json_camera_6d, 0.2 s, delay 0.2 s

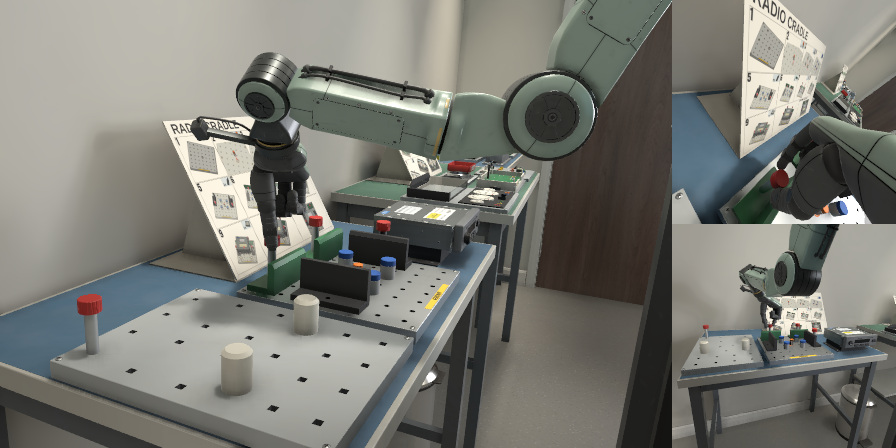R -102 17 880, -2 97 24, 7 -24 97, 16, tips 16 31 149, 26 78 150, 8 54 83, -13 50 74. Base. Camera 1157, 5 -97 -24
{"arm": {"position": [-0.102, 0.017, 0.880], "rotation": [-0.997, -0.041, 0.065, 0.073, -0.237, 0.969], "gripper": 0.016, "thumb": [0.016, 0.031, 0.149], "index": [0.026, 0.078, 0.150], "middle": [0.008, 0.054, 0.083], "ring": [-0.013, 0.050, 0.074]}, "base": [0.000, 0.000, 0.000]}

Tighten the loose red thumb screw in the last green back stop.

{"arm": {"position": [-0.102, 0.017, 0.880], "rotation": [-0.997, -0.041, 0.065, 0.073, -0.236, 0.969], "gripper": 0.000, "thumb": [0.009, 0.048, 0.148], "index": [0.034, 0.062, 0.148], "middle": [0.008, 0.054, 0.083], "ring": [-0.013, 0.050, 0.075]}, "base": [0.000, 0.000, 0.000]}
